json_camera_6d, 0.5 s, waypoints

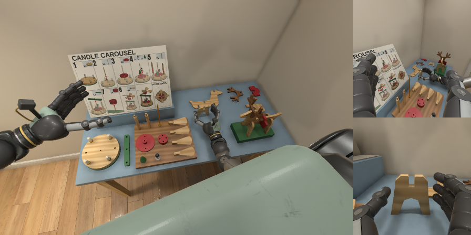R 154 -35 876, -24 -81 54, 96 -26 5, 80, tips 0 -50 145, 23 48 146, 0 48 146, -23 47 146. L -246 -38 462, 73 -53 44, 68 64 -37, 126, tips 0 76 145, 23 -74 147, 0 -74 147, -23 -74 147. Base. Camera 777, 0 -55 -83
{"right": {"position": [0.154, -0.035, 0.876], "rotation": [-0.102, -0.529, -0.842, 0.965, -0.259, 0.046], "gripper": 0.080, "thumb": [0.000, -0.050, 0.145], "index": [0.023, 0.048, 0.146], "middle": [0.000, 0.048, 0.146], "ring": [-0.023, 0.047, 0.146]}, "left": {"position": [-0.246, -0.038, 0.462], "rotation": [0.086, -0.561, -0.823, 0.677, 0.639, -0.365], "gripper": 0.126, "thumb": [0.000, 0.076, 0.145], "index": [0.023, -0.074, 0.147], "middle": [0.000, -0.074, 0.147], "ring": [-0.023, -0.074, 0.147]}, "base": [0.000, 0.000, 0.000]}

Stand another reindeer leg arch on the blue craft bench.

{"right": {"position": [0.163, -0.030, 0.840], "rotation": [-0.102, -0.529, -0.842, 0.965, -0.259, 0.046], "gripper": 0.080, "thumb": [0.000, -0.050, 0.144], "index": [0.023, 0.048, 0.146], "middle": [0.000, 0.048, 0.146], "ring": [-0.023, 0.048, 0.146]}, "left": {"position": [-0.246, -0.039, 0.462], "rotation": [0.086, -0.561, -0.823, 0.677, 0.639, -0.365], "gripper": 0.126, "thumb": [0.000, 0.076, 0.145], "index": [0.023, -0.074, 0.147], "middle": [0.000, -0.074, 0.147], "ring": [-0.023, -0.074, 0.147]}, "base": [0.000, 0.000, 0.000]}
